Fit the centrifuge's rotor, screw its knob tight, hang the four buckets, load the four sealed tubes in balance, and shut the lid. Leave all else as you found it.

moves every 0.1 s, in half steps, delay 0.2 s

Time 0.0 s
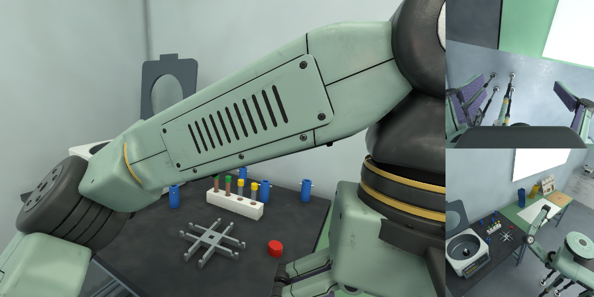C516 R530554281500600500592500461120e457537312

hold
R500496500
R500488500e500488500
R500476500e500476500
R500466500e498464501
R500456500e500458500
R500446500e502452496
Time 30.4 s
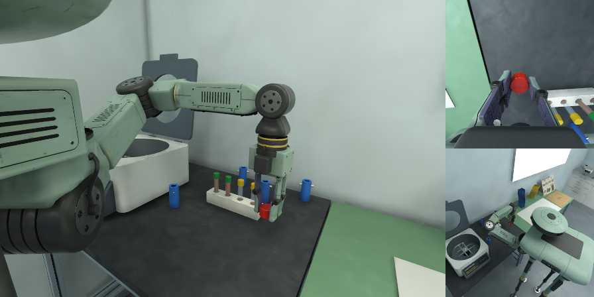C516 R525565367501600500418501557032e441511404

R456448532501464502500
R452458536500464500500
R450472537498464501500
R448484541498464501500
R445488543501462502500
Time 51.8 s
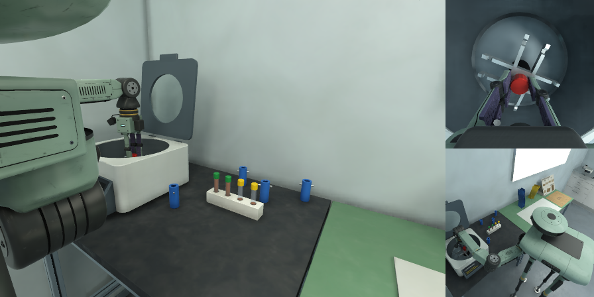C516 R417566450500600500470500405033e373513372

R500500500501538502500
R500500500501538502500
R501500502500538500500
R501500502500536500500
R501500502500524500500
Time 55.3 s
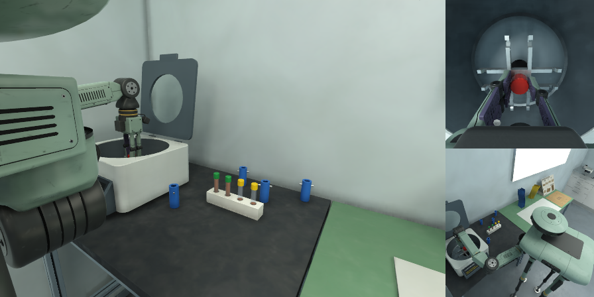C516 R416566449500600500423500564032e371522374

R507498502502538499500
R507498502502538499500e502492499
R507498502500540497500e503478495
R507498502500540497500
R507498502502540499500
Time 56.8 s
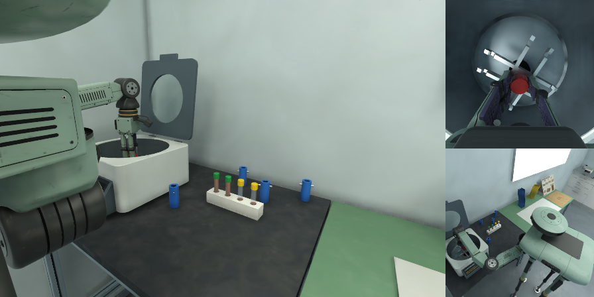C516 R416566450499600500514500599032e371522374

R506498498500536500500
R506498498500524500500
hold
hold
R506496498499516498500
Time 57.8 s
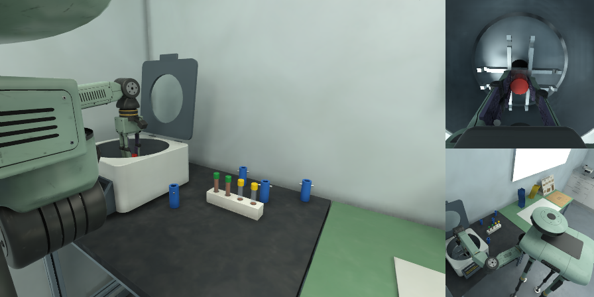C516 R416566450499600500559500581032e371522374

R503498498499540498500
R503498498499540498500
R503498498499538498500e502490499
R505498496500538500500e502474493
R505498496500538500500
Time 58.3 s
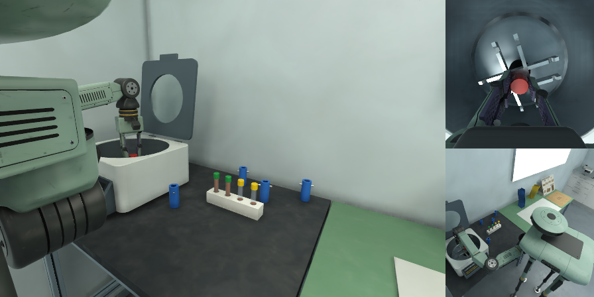C516 R417566450500600500585500553032e371522374

R503498498499540498500
R503498498499540498500
R503498498499540498500
R503498498500538500500
R503498498500538500500
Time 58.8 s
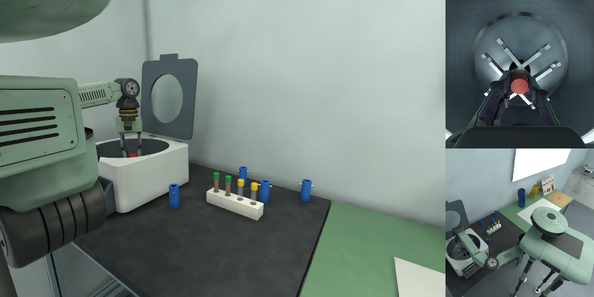C516 R417566450500600501597500524032e371522374

R503498498499538498500
R503498498497538500500
R502498499498538501500
R502498499500536500500
R500498497500524500500
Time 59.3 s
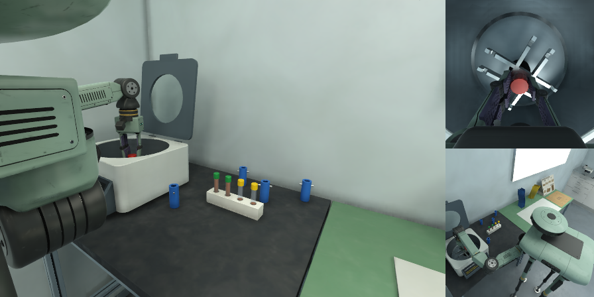C516 R417566450500600500599500486032e371523374

hold
hold
hold
R502496499
R502496499500500500518
hold
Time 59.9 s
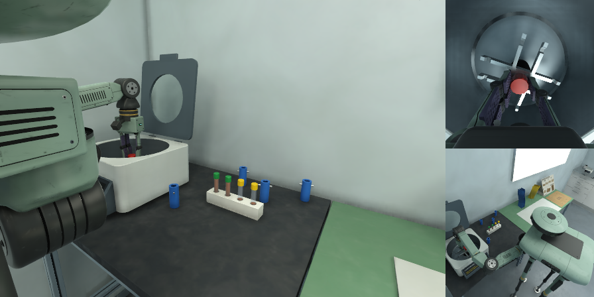C516 R417566450500600500597500475032e371524375

R502496499
hold
hold
hold
R500500500500492500500
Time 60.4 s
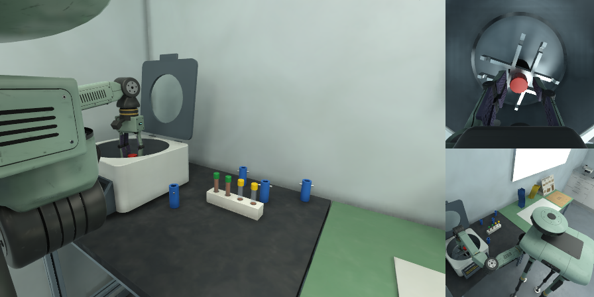C516 R417565450500600500597500475050e371523375

R500500500500456500500
R500500500500416500500
R500500500500396500500
R500500500500394500500
R498500501500392500500
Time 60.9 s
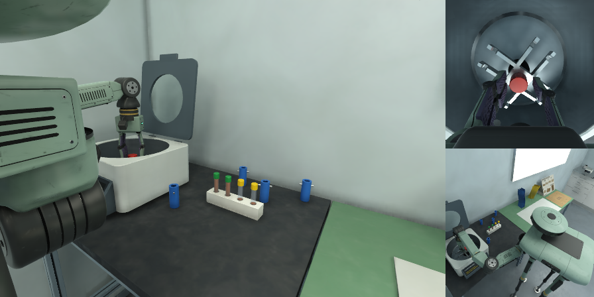C516 R417565450500600500594500533050e372521374

R498500501500390500500
R499500498500390500500
R499500498500392500500
R500500500500394500500
R500500500502390499500e505472491
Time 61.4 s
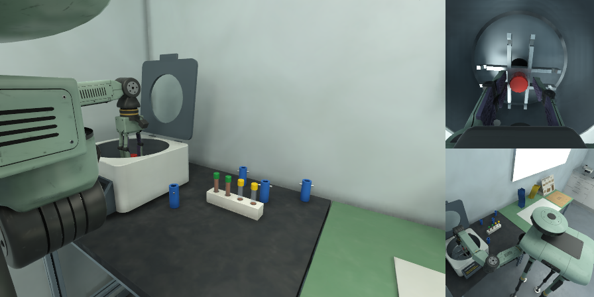C516 R417565450500600500525500597050e372516373

R500500500502390499500
R500500500500392500500
R500500500499394498500e500498500
R500498500500394500500
R497500500500390500500e499498498
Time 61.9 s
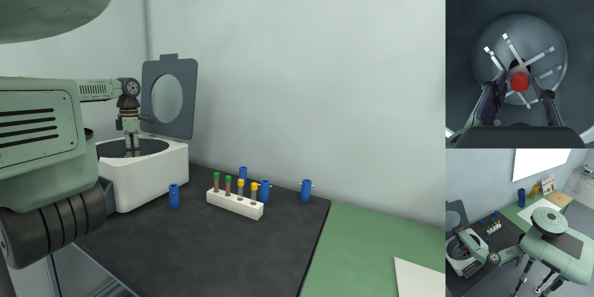C516 R417565450500600500441500581050e374511371

R500498500500390500500e497506500
R500502500500392500500
R502502499500390500500e502496499
R502500499500392500500e498506501
R500500500500390500500
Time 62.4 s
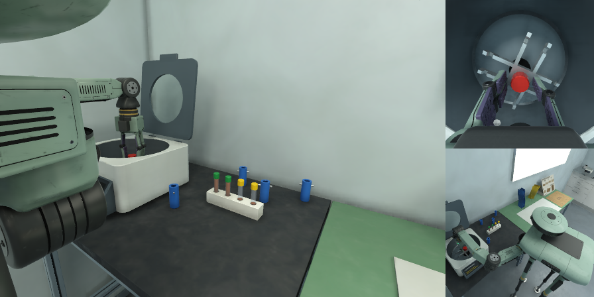C516 R417566450500600500400500496050e374510371

R498502501500392500500e498504501
R500500500500392500500e498504501
R502500499500392500500
R500498500500390500500e500498500
R500498500500390500500e497506500
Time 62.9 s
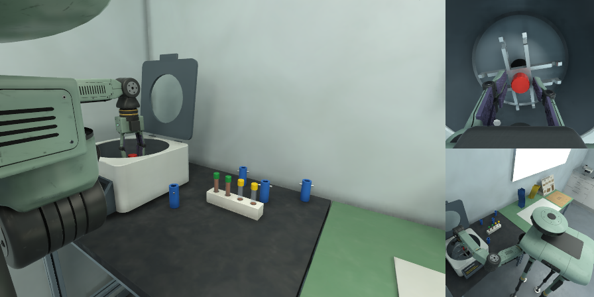C516 R417566450500600500456500410050e374511371

R500502500500390500500
R501500502500390500500
R500498500500396500500
R500498500500424500500e505486496
R500500500500450500500
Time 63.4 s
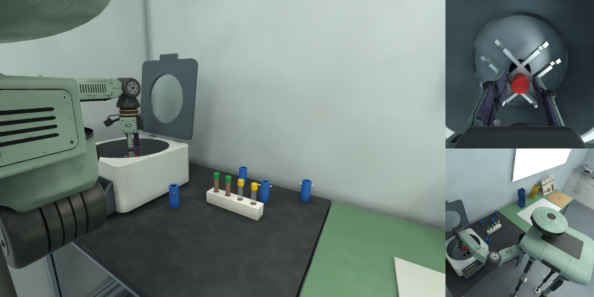C516 R417565450500600500547500412050e375507370

R500500500500476500500
hold
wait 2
R500500500500500500460
R500500500500500500460
R500500500500500500460
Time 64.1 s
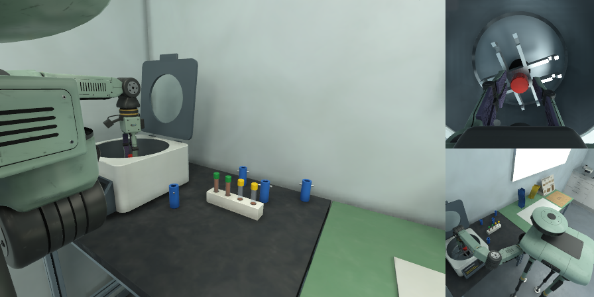C516 R417565450500600500560500420050e375506370

R500500500500500500460
R500500500500500500460
hold
hold
hold
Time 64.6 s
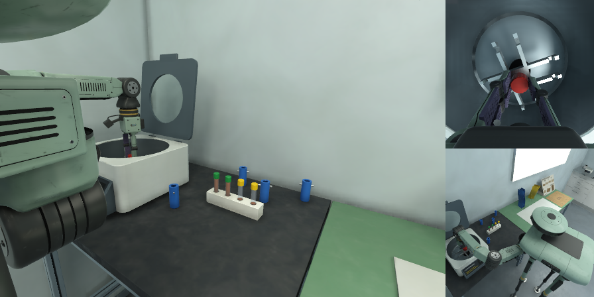C516 R417565450500600500560500420033e375506370

hold
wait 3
R500500500500516500500
R500500500500532500500
R501500502500538500500
R501500502500538500500
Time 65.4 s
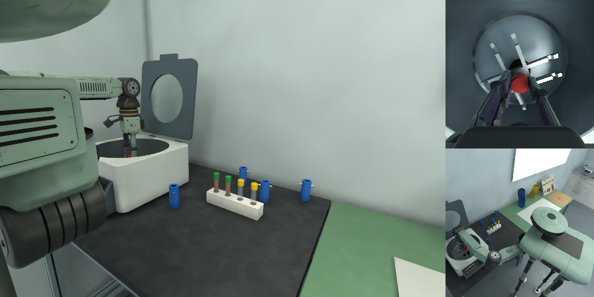C516 R417565450500600500548500412032e375507370

R503500500500538500500
R502500499500540500500
R500500500499540498500
R500502500499540498500
R500500500500538500500
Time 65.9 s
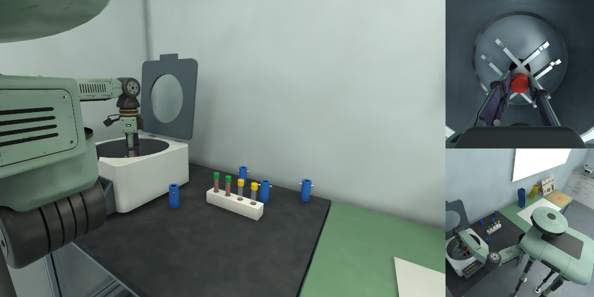C516 R417565450500600500519500402032e374509371

R501500502500538500500
R501500502500538500500
R501500502500540500500
R501500502500538500500
R503500500500538500500
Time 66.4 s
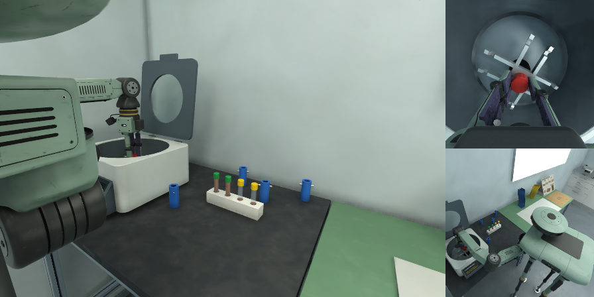C516 R417565450500600500480500402032e373512371

R503500500500538500500
R503500500500540500500
R501500502500540500500
R501500502500538500500
R501500502500538500500
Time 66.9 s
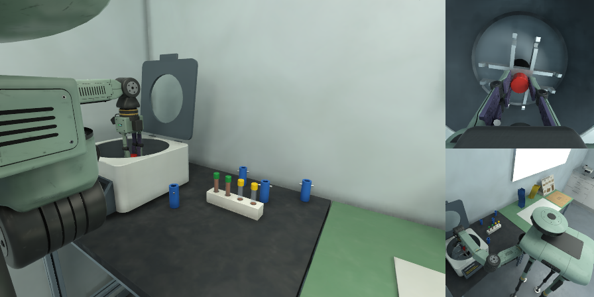C516 R417565450500600500448500415032e372514372

R501500502500536500500
R501500502500524500500
hold
hold
R501500502500516500500
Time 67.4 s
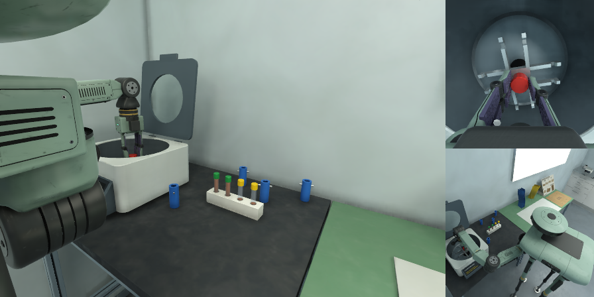C516 R417565450500600500431500427032e372515372

R501500502500532500500
R501500502500538500500
R501500502500538500500
R501500502500538500500
R501500502500538500500
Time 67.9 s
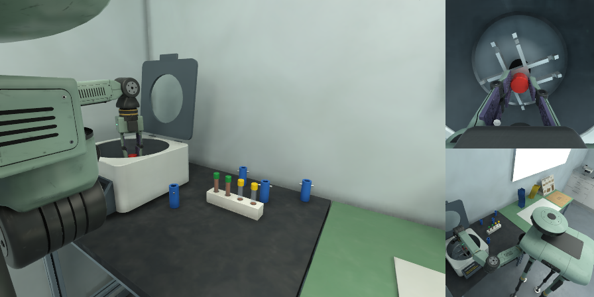C516 R417565450500600500414500449032e372517372

R501500502500538500500
R503498500500540500500
R503498500500538500500e499514506
R503498500500540500500
R503498500500538500500
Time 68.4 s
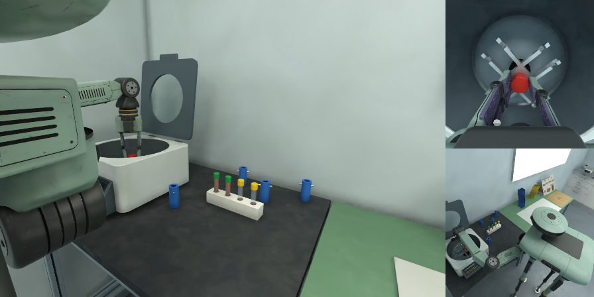C516 R417565450500600500402500482032e371519373

R503498500500538500500
R503500500500538500500
R503500500500540500500
R503500500500540500500
R503500500500538500500
